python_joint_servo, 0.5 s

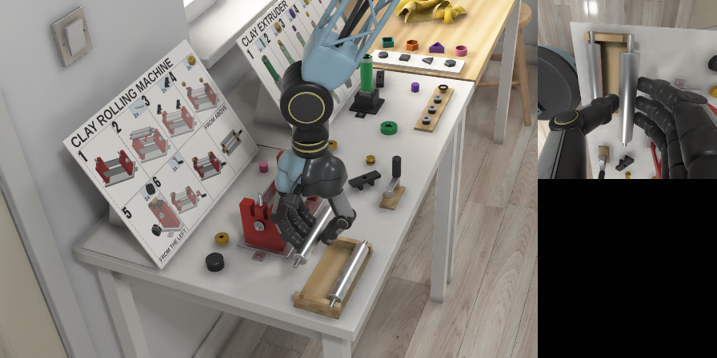R joints 3 43 0 105 0 31 22, 715 -34 97, 1 0 -100, 91 -42 1, 18, tips 0 -22 175, 30 20 178, 0 20 178, -30 20 178. Torso joints 530. Base. Camera 702 918 917, 7 -80 -59, -100 -2 -9
arm.servo_j([0.051, 0.758, -0.001, 1.831, -0.007, 0.543, 0.385])
arm.gripper.move(0.018)
arm.move_thumb(0.000, -0.022, 0.175)
arm.move_index(0.030, 0.020, 0.178)
arm.move_middle(0.000, 0.020, 0.178)
arm.move_ring(-0.030, 0.020, 0.178)
torso.move(0.530)
base.move(0.000, 0.000, 0.000)

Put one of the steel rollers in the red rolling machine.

arm.servo_j([0.204, 0.723, 0.012, 1.673, -0.012, 0.748, 0.237])
arm.gripper.move(0.004)
arm.move_thumb(0.000, -0.002, 0.167)
arm.move_index(0.030, 0.009, 0.175)
arm.move_middle(0.000, 0.009, 0.175)
arm.move_ring(-0.030, 0.009, 0.175)
